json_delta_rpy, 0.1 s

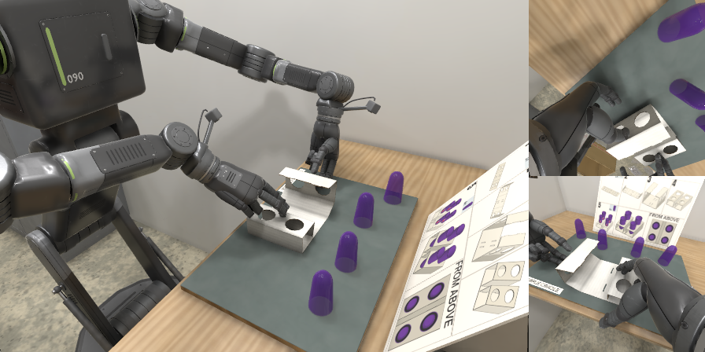R 449 62 921, 4 50 -86, 100 0 4, 96, tips 15 -12 123, 24 106 124, 6 106 125, -10 40 66, -22 39 60. L 509 234 912, 0 -87 -50, 0 -50 87, 53, tips 15 -12 124, 24 -77 125, 6 -82 125, -10 -41 66, -21 -39 60. Base. Camera 789 -456 1359, -46 73 -52, 85 52 -3

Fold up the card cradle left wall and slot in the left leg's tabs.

{"left": {"position": {"x": 0.3, "y": -2.0, "z": -3.0}, "grip": 0.49, "thumb": {"thumb_x": 0.0, "thumb_y": 6.2, "thumb_z": 0.1}, "middle": {"middle_x": 0.0, "middle_y": -6.4, "middle_z": 0.0}}}
